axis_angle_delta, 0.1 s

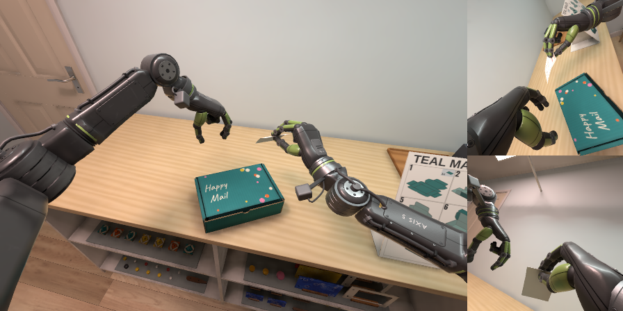R 558 -119 1120, 74 52 -42, 50 -2 86, 0, tips 16 42 123, 23 52 125, 6 54 126, -10 43 56, -22 42 51. L 592 59 1095, 0 2 -100, -41 91 2, 51, tips 15 -14 124, 23 -79 125, 6 -79 125, -10 -40 66, -22 -39 60. Base. Head 0 41. Camera 109 -1 1447, 75 0 -66, 0 -100 0

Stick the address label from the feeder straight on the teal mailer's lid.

right position: -1.5 3.2 -1.9; rotation: 0.16 -0.19 0.97 3.3; thumb: 0.1 0.9 -0.3; index: -0.2 -0.7 -0.3; middle: 0.0 -0.4 -0.2; ring: 0.0 -0.1 -0.1; little: 0.1 -0.1 0.0
left position: -0.4 -0.4 -1.7; rotation: 0.64 0.47 -0.60 1.2; thumb: 0.0 0.0 -0.1; index: 0.0 0.0 0.0; middle: 0.0 0.0 0.0; ring: 0.0 0.0 0.0; little: 0.0 0.0 -0.1
base: 0.0 0.0 0.0
head: 0.1 0.0
